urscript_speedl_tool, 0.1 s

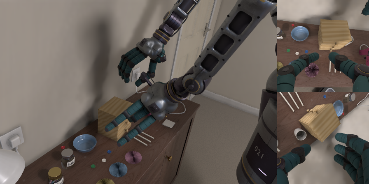R 21 523 1018, -49 84 -22, -75 -54 -39, 70, tips 0 -51 231, 37 48 234, 0 48 234, -37 48 234. L 46 566 781, -50 75 44, 53 -14 84, 27, tips 0 32 232, 37 -164 207, 0 -23 234, -37 -164 207. Camera 799, 5 51 86, 99 -10 0

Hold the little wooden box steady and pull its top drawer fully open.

speedl(in_tool([-0.009, -0.023, 0.109, -0.03, 0.29, -0.33]), a=5) # right
rq_move(166) # right
set_thumb([0.000, 0.000, 0.000]) # right
set_index([0.000, 0.000, 0.000]) # right
set_middle([0.000, 0.000, 0.000]) # right
set_ring([0.000, 0.000, 0.000]) # right
speedl(in_tool([-0.016, 0.082, 0.110, -0.03, -0.15, -0.13]), a=5) # left
rq_move(221) # left
set_thumb([0.000, 0.017, 0.011]) # left
set_index([0.000, -0.035, -0.038]) # left
set_middle([0.000, -0.061, 0.024]) # left
set_ring([0.000, -0.035, -0.038]) # left
